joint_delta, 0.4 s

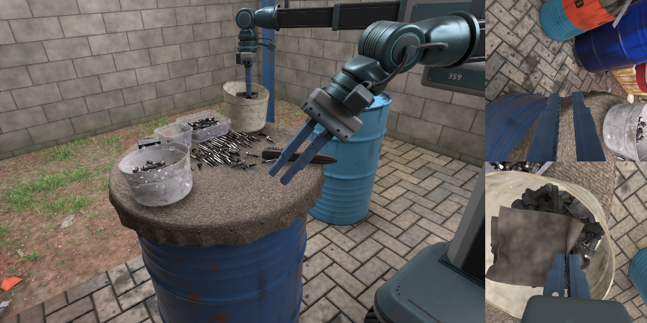R joints 54 152 152 5 -91 -7, 483 -725 125, 6 6 -100, -72 -69 -9, 3. L joints -24 144 147 0 -49 -110, 825 -173 182, 59 -26 -76, 52 -60 61, 13. Torso joints 755. Camera 1101 129 439, -48 -72 -50, -81 58 -5

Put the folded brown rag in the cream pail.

R498500500499500502497
